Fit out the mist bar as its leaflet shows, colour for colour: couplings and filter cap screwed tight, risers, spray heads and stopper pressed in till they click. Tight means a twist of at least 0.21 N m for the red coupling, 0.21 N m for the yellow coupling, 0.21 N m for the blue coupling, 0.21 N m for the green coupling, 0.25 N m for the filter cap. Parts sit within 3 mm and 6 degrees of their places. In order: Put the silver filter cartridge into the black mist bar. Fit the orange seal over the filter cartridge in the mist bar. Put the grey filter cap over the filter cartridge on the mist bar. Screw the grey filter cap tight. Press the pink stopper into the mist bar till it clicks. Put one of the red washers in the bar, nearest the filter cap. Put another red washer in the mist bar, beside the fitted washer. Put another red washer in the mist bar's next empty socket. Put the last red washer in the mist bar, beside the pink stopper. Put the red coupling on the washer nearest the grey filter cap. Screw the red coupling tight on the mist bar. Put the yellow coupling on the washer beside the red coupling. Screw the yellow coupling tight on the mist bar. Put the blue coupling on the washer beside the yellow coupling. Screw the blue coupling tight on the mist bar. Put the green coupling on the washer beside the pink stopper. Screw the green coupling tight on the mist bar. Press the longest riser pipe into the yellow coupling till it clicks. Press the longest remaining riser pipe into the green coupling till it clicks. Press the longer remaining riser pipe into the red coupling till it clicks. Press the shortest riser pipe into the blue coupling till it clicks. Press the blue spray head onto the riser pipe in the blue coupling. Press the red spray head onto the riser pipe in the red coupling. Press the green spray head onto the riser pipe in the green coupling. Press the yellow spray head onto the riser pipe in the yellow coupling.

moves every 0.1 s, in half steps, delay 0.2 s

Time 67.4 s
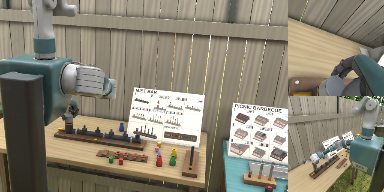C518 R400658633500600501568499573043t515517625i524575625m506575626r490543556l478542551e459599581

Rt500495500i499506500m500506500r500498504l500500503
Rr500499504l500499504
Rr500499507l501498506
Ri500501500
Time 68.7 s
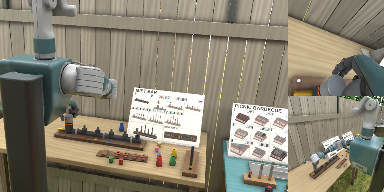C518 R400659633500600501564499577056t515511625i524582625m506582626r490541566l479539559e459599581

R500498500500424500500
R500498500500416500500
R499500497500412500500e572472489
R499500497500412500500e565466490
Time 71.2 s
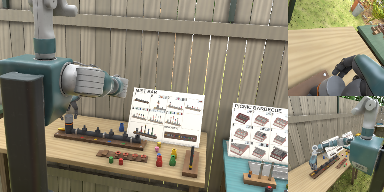C518 R400659633500600501404501471055t515511625i524582625m506582626r490541566l479539560e472596581

Rt500504500i500495500m500494500
Rt500504500i500495500m500494500
Rt500504500i500495500m500494500
Rt500501500i500499500m500499500
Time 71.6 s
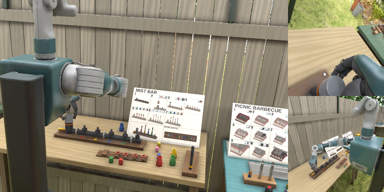C518 R400659633500600501404501471044t515516625i524575625m506575626r490541566l479539560e472596581

R499500497t500508498i500497499m500496498r500500499l500500499
Rt501515497i499494498m500493497r500500497l500500497
Rt501520496i499491498m500491497l501500497
Rr500500497
Ri499490498m500490497r500500497l501501497
hold
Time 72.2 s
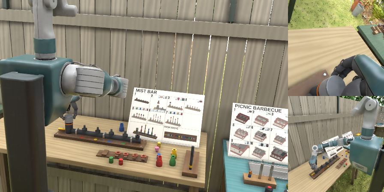C518 R400659633500600501404501471040t515518624i524573625m506573625r490540564l479539557e472596581

Rr500500497
Rt502519496r500500497l500500498
R499498497500502500500
R499498497500508500500r500501497l500500498
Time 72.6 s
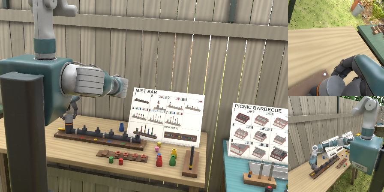C518 R400659633501600501404501471040t515518624i524573625m506573625r490540561l479540554e472596581

R499498497500514500500
R499498497500522500500
R499500497500530500500r500501498l500501499e528494494
R499500497500536500500
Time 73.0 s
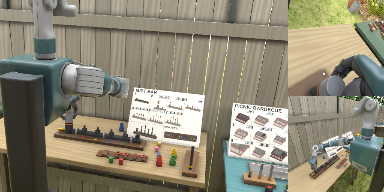C518 R400659633501600501403501477040t515518624i524573625m506573625r490541558l479540552e473596580

R499500497500540500500
R499500497500540500500
R499498497502540501500i499491499r499501499l500501500
R499498497502540501500
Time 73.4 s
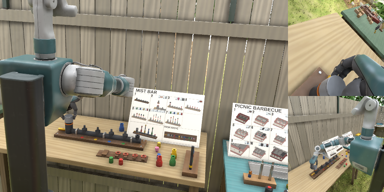C518 R400659633501600500400501503040t514518624i524573625m506573625r490542556l479541551e480595579

R499500497500540500500
R499500497500540500500e513476500
R499498497500540500500e510472503
R499500497500540500500t504518496i498490498
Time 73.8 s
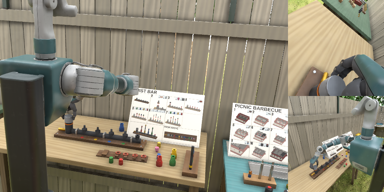C518 R400659633500600500405500531039t514519624i524573625m506573625r489543556l478542551e485592577

R499500497501542498500
R499500497501542498500
R499500497500540500500
R499500497500540500500
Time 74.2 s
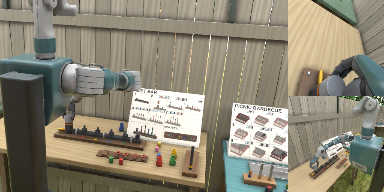C518 R400659633500600500418500557039t515519624i524573625m506573625r489543556l478542551e487587578

R499500497501540498500
R497500496501540498500
R497500496500540500500
R497500496500542500500e487516503
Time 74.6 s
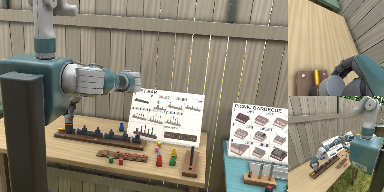C518 R400659633500600500437500578039t516519624i524574625m506573625r489543556l478542551e487588577

R498500495501542498500
R497500496501540498500
R497500496498540499500
R497500496498540499500
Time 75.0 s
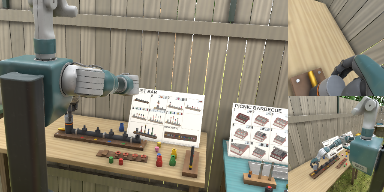C518 R400659633500600501462499593039t516519624i524574625m506574625r489543556l478542551e485592577

R497500496501540498500
R497500496501540498500e470510507
R497500496499542497500
R497500496498542499500
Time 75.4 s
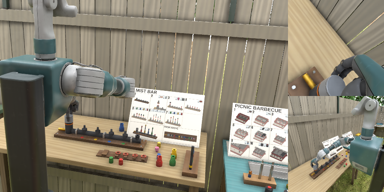C518 R400659633500600501490499599039t516519624i524574625m506574625r489543556l478542551e481596578

R497500496500540500500
R497500496500540500500
R497500496499540497500
R497500496499542497500e459508506
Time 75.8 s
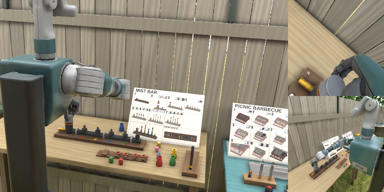C518 R401659633499600501519500598039t516519624i524574625m506573625r489543556l478542551e475598579

R497500496498542499500e460506504
R497500496500540500500t501517497e461508503
R497500496500538500500
R498500495498534499500
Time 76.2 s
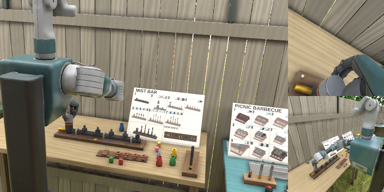C518 R401659633499600500546500589039t516519624i524574625m506573625r489543556l478542551e467600580

R498500495498530499500
R498500495499522497500
R498500495501514498500
hold
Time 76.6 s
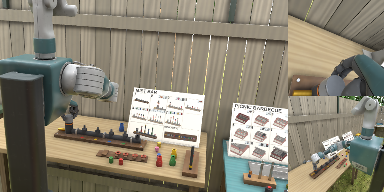C518 R401659633500600500565500576039t516519624i524574625m506573625r489543556l478542551e461602580

hold
Rt501514497i499491498m500492498
Rt500505499i500497499m500497499
Rt500499500i500501500m500501500
Rt500499500i500501500m500501500
Rt500498500i499501500m500501500
Rt500498500i499502500m500502500
Rt500495500i499505500m500505500r500500501l500500501
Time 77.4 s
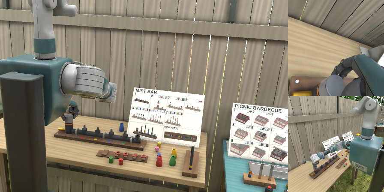C518 R400659633500600501568499573043t516518624i524576625m506576625r489543556l478542551e459603580

Rt500494500i500507500m500508500r500500503l501498503
Rt499495500i500505500m500505500r500499504l501497504
Ri500502500r500498507l500499503
Rr500499504l500500502
Rr500501504l500500502
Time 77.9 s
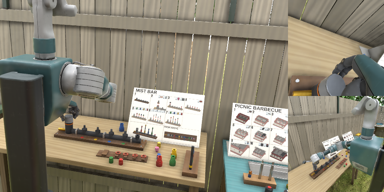C518 R400659633500600501568499573055t516512624i523583625m506582625r490542559l478540554e459603580

Rr500500502
Rr500499503l500500502
Rl501500502
R498500499500498500500
R498500499500488500500l501500502
R499498497500476500500
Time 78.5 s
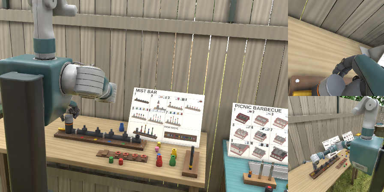C518 R400659633500600501568499573057t515511624i523583625m506583625r490540565l478539557e459603580

R501498498500456500500
R501500498500438500500e558480500
R501500498500426500500e570474499
R501498498500418500500e572474494
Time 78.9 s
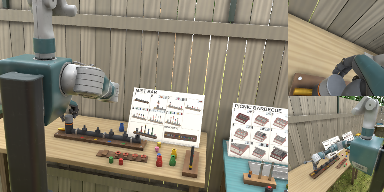C518 R400659633500600500555500584057t515511624i523583625m506583625r490540566l479539559e463602580

R499498497500414500500e572474489
R499498497499412502500e566472489
R498500499499412502500e557470489
R498498499499412502500e544466493
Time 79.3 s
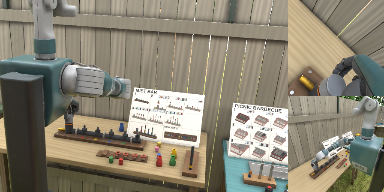C518 R400659633501600500501500600057t515511624i523583625m506583625r490540566l479539559e477597579

R498498499500418500500e529462497
R496498498500424500500e513454506
R498500499499428502500e502456510
R499500502499434502500
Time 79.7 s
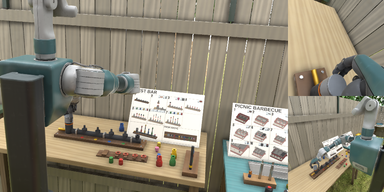C518 R401659633501600500443501582057t515511624i523583625m506583625r490540566l479539559e487590578

R498496504501438503500
R496498500500436500500
R496498498500430500500e475568492
R496498498500426500500e460568495
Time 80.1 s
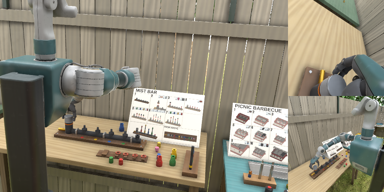C518 R401659633501600500411500546057t515511624i523583625m506583625r490540566l479539559e486585579

R498502495499426502500e446542504
R496500498500434500500
R496500498500448500500
R497500496500466500500
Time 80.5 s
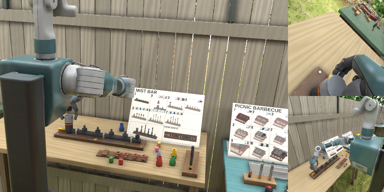C518 R401659633500600500400500497057t515511624i523583625m506583625r490540566l479539559e479596578

R499498497
R501498498501496498500
hold
hold
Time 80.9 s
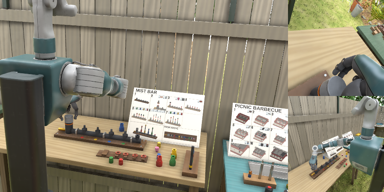C518 R400659633499600500404499471057t515511624i523583625m506583625r490540566l479539559e472596580

Rt500505500i500496500m500495500
Ri500495500
Rt500505500m500495500
Rt500504500i500495500m500495500
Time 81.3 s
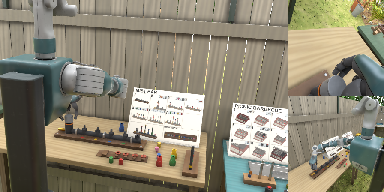C518 R401659633500600500404500471053t515513624i523581625m506580625r490540566l479539559e472596580

Rt500504500i500495500m500495500
Rt500504500i500495500m500495500
Rt500499500i500495500m500500499
Rt500505500i500498500m500497499
Rt501512498i500495499m500494498r500500497l500500498
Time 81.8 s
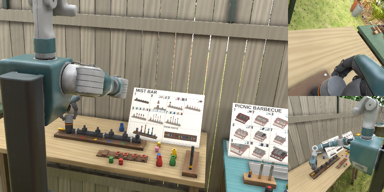C518 R400659633500600500404500471043t515517624i523574626m506575626r490540566l479539559e472596580

Rt501520496i499492498m500490497
Rl501500497
Rt501519496i499490498m500489497r500500497
Rl501501498
Rr500500497l500500498
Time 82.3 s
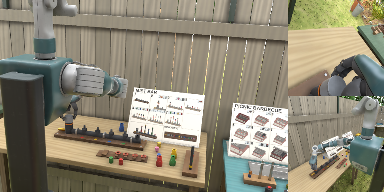C518 R401659633500600500404500471040t515519624i524574625m506575625r490540563l479539557e472596580

Rr500500497l500500498
R498498499502502501500
R498498499502506501500t502518496r500501497l500501498
R498498499500514500500
R498498499500522500500
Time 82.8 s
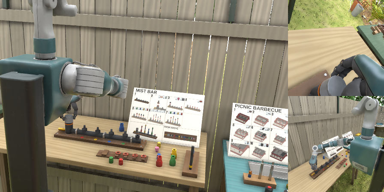C518 R400659633500600500404500472040t515519624i524573625m506575625r490540559l479540554e472596580

R499498497500530500500r500501498l500501498
R499498497500536500500
R499498497500538500500e533492492
R499498497500540500500r500502499e532488494
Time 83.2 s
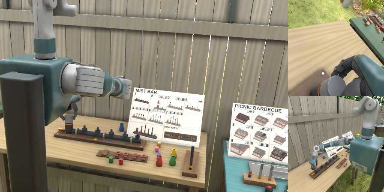C518 R400659633500600500401500488040t516519624i524574625m506575625r490541557l478541552e476597579

R499500497500540500500e530486495
R499500497502540501500
R497500496502540501500
R497500496500540500500
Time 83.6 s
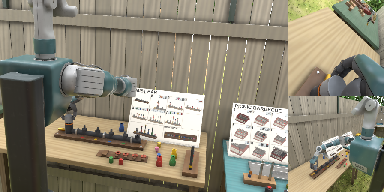C518 R400659633500600500401500517040t516519624i524574625m506575625r490543556l478542551e483595578

R499500497500540500500
R498500499500540500500
R499500497500542500500
R499500497500542500500t501516497i499491498m500490498
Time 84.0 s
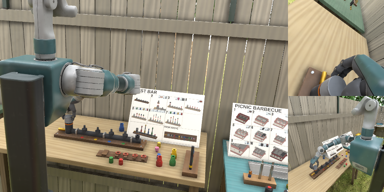C518 R400659633500600501410499544040t515519624i524574625m506575625r490543556l478542551e487591577

R499500497500540500500t501513498i499492499m500491499
R499500497500540500500t501512498i499493499m500492498
R499500497500540500500t501513498m499491498
R499500497500542500500t501515497i498491498m499490497e492514498
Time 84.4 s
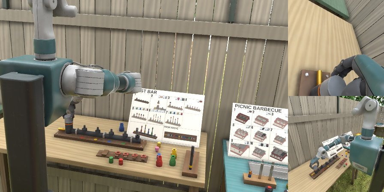C518 R400659633500600501426499568040t516519624i524574625m507575626r490543556l478542551e488589577

R499500497500542500500t501517497i498490498m499489497e488514501
R499500497500540500500t501518496
R499500497498540499500m500489497
R499500497498540499500
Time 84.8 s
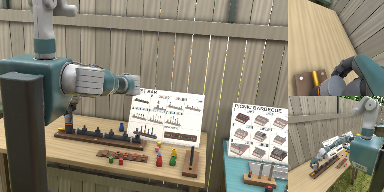C518 R400659633499600501449499586040t516519624i524574625m506575626r490543556l478542551e487592577

R499500497500540500500
R499500497500540500500
R500500496500542500500t501516497m500490497
R500500496501542498500m500489497e470510507
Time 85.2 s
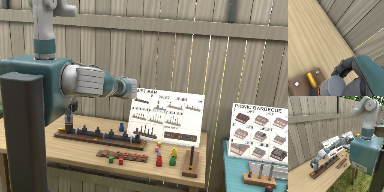C518 R400659633499600501475499597040t516520624i524574625m506575626r490543556l478542551e484596577

R498500495499540497500t500517496e467506508
R498500495498540499500e465510507
R498500495500540500500e466514505
R500500496500540500500e464512504
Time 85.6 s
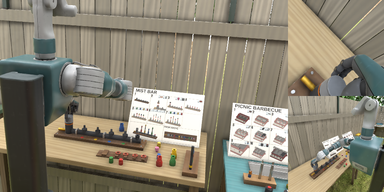C518 R400659633500600501504499600040t516520624i524574625m506575626r490543556l478542551e478599578

R498500495498540499500
R498500495498540499500
R498500495498540499500
R498500495500540500500
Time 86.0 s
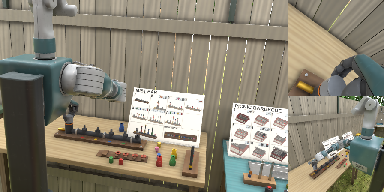C518 R400659633500600502533499595039t516520624i524574625m506575626r490543556l478542551e471602579

R498500495500538500500
R498500495498534499500
R498500495498528499500e469502504
R498500495498522499500
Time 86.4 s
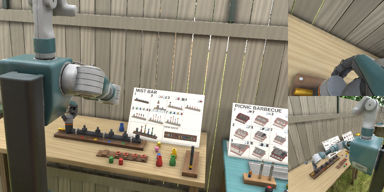C518 R400659633500600502557498582039t516520624i524574625m506575626r490543556l478542551e463604579

R498500495498514499500
hold
hold
R498500495499500502500t499510498i499494499m500493498
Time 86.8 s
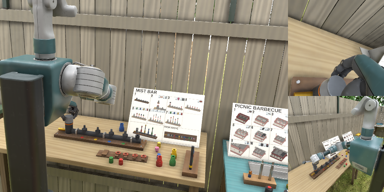C518 R400659634501600502568498573040t516520624i524574625m506575626r490543556l478542551e458605579

Rt500502500i500499500m500499500
Rt500499500i500501500m500501500
Rt500499500i500502500m500501500
Rt500498500i500502500m500502500
Rt500497500i500502500m500502500
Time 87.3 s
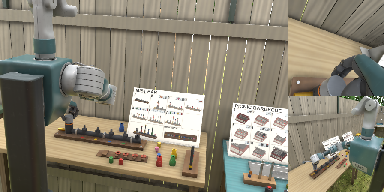C518 R400659633500600502569499573043t516518624i524576626m506577626r490543556l478542551e458605579

Rt500494500i499506500m500506500r500498502l500499502
Rt499494500i499507499r500499504l500499503
R499500497i499505499m500503499r500497505l501497504
Ri500501500r500499506l501499505
hold
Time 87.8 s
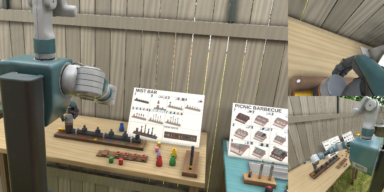C518 R400660633500600501568499573053t516513624i523582626m506582626r490542558l478541552e458605579

Rr500500504l500500503
hold
Rr500500502l500500502
hold
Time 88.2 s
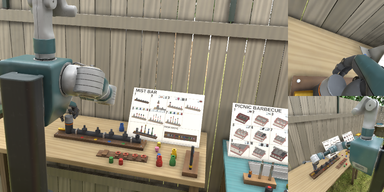C518 R400660633500600501568499573056t515511624i523583625m506583625r490540564l479539558e458605579

R499498497500494500500r500500501
R501496498498482499500
R503496499498466499500
R503498499498444499500
R501498498500426500500e571476498
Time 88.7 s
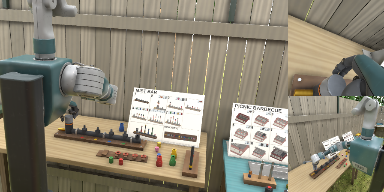C518 R400659633500600500562500579056t515511624i523583625m506583625r490540566l479539559e460605579

R501498498500410500500e581470494
R501498498499400502500e583468490
R499500497499396502500e578468488
R498498499499398502500e564464489
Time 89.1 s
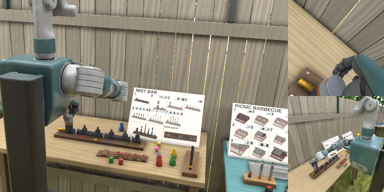C518 R400659633501600500511500599056t515511624i523583626m506583625r490540566l479539559e473601579

R496498498499404502500e546460494
R496498498499410502500e527448505
R498498499501420503500e512452508
R499496502501430503500e502472505
